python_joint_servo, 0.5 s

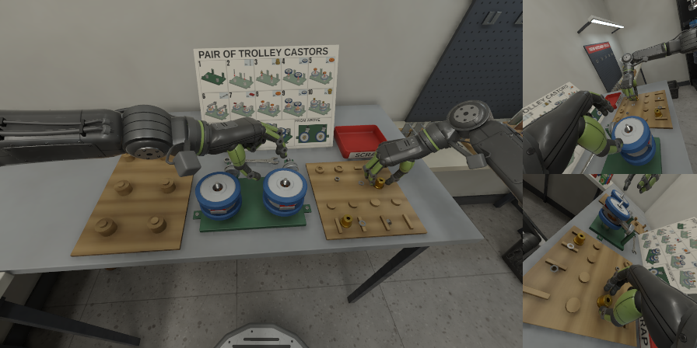R joints 56 56 -46 75 105 -86 -72, 494 -326 25, 0 3 -100, 11 99 3, 29, tips 15 25 125, 24 68 125, 6 68 125, -10 40 66, -21 39 59. L joints 104 47 -105 123 72 -17 40, 419 -12 165, 5 -50 -86, -54 71 -45, 53, tips 15 -14 124, 23 -82 125, 6 -82 125, -10 -40 66, -22 -39 60. Torso joints 379. Base. Head 0 48. Camera 102 0 488, 67 0 -75, 0 -100 0
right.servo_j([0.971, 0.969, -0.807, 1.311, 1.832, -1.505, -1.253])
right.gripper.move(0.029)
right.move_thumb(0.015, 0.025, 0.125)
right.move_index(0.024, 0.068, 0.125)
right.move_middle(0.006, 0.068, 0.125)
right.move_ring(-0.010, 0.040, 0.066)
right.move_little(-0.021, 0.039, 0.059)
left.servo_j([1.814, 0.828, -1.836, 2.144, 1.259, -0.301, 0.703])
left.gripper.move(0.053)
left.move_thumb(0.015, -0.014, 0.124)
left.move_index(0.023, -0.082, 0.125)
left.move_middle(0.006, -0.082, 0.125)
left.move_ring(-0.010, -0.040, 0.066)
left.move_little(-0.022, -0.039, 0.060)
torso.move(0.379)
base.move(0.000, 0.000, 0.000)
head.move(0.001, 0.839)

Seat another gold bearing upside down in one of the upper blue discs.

right.servo_j([0.976, 0.970, -0.806, 1.309, 1.833, -1.510, -1.251])
right.gripper.move(0.001)
right.move_thumb(0.015, 0.032, 0.125)
right.move_index(0.024, 0.057, 0.126)
right.move_middle(0.006, 0.059, 0.125)
right.move_little(-0.022, 0.039, 0.059)
left.servo_j([1.581, 1.040, -1.986, 2.053, 1.157, 0.649, 0.728])
left.gripper.move(0.043)
left.move_thumb(0.015, -0.019, 0.124)
left.move_index(0.023, -0.076, 0.125)
left.move_middle(0.006, -0.075, 0.125)
left.move_ring(-0.010, -0.040, 0.065)
left.move_little(-0.021, -0.039, 0.059)
torso.move(0.377)
head.move(0.004, 0.837)
